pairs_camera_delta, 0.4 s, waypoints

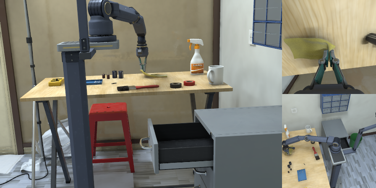R 14 -155 2062, 6 97 23, -99 3 12, 3. Camera 1090, -4 -97 -23

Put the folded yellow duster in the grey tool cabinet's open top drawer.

position x=+43 y=-132 z=-47 rotation rx=-0.1 ry=-0.3 rz=+0.8 grip=-3
